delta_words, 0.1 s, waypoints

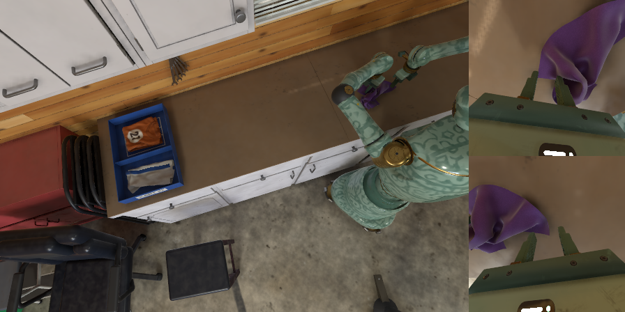R 739 1198 782, 0 100 0, 85 0 53, 44. L 574 1214 772, -1 100 0, 69 1 -72, 34. Base. Camera 1246, -10 94 32, 99 11 0

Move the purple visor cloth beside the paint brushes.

R down 5 tipaway 0 L down 5 near 2 tipaway 0 B500500500
